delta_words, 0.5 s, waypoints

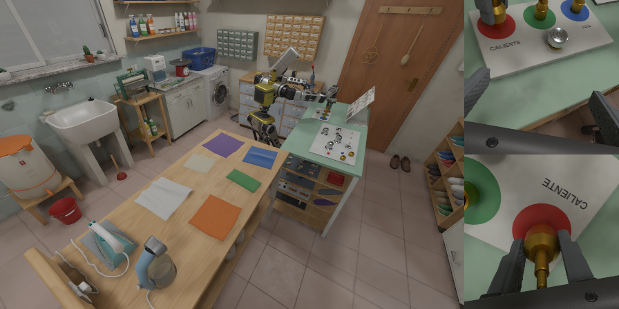R 1028 895 1917, 0 100 0, -20 0 98, 37. L 871 845 2015, 34 63 -70, -90 0 -43, 110. Base. Camera 1797, 0 63 78, 100 -1 0

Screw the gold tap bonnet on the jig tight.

R right 1 down 1 cw 59 close 4 L right 0 B500500500
